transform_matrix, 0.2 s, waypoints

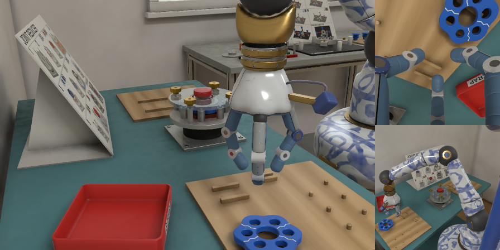R 492 204 93, 0 0 -100, 100 -3 0, 39, tips 0 -27 146, 24 14 146, -24 14 146. Base. Camera 758 666 361, -30 -88 -36, -94 33 -3
matrix: 0.030 1.000 0.000 0.492 1.000 -0.030 -0.004 0.204 -0.004 0.001 -1.000 0.093; gripper: 0.039; thumb: 0.000 -0.027 0.146; index: 0.024 0.014 0.146; middle: -0.024 0.014 0.146
base: 0.000 0.000 0.000

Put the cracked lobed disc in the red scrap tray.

matrix: -0.427 0.904 0.007 0.507 0.904 0.427 0.003 0.249 0.000 0.008 -1.000 0.076; middle: -0.023 0.015 0.146
